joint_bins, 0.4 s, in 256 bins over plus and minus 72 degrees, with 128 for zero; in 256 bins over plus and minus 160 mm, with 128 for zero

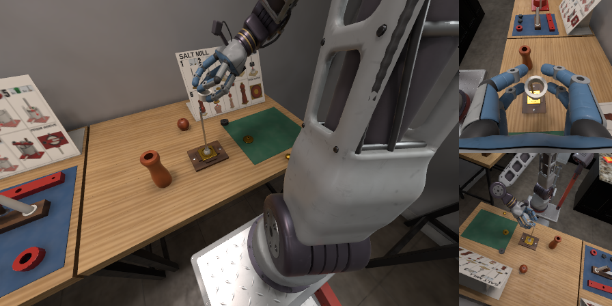R joints 25 11 115 48 86 -42, 708 19 271, 0 82 -57, 100 0 0, 19, tips 18 -19 145, 18 17 144, -18 27 146, -18 -26 146. Torso joints 355. Camera 299 153 483, 57 -31 -76, -48 -88 0

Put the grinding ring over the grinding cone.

124 125 134 130 123 128 39 128 128 128 128 128 128 128 128 128 128 128 128 128
